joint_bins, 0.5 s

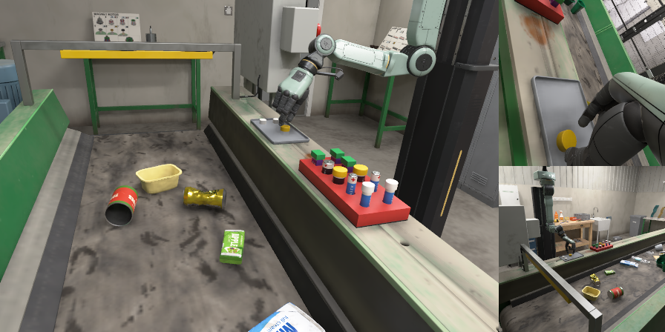R joints 10 -8 110 23 -67 -58, 521 -3 244, 19 -18 -96, 76 65 3, 21, tips 20 28 149, 20 85 150, 8 52 90, -14 48 80. Torso joints 827. Base. Camera 997 1055 590, -29 -86 -41, -95 30 5

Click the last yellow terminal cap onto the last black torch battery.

129 126 125 129 132 125 47 128 128 128 128 128 128 128 128 128 128 128 128 128 128 128 128
